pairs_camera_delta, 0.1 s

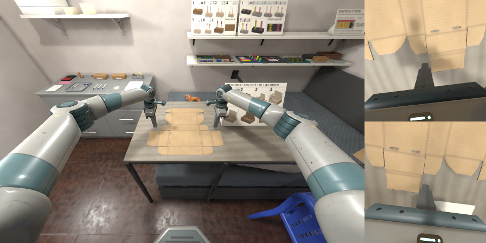R 231 27 846, 0 73 68, 0 -68 73, 0. L -190 27 848, 0 73 69, 0 69 -73, 0. Base. Head 0 43. Camera 639, 0 -73 -68

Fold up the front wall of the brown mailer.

R: position x=-2 y=+4 z=+6 rotation rx=+0.1 ry=+0.0 rz=+0.0 grip=+1 | L: position x=-2 y=+5 z=+5 grip=+1 | base forward=+0 left=+0 turn_left=+0.0 | head pan=-0.1 tilt=+0.0
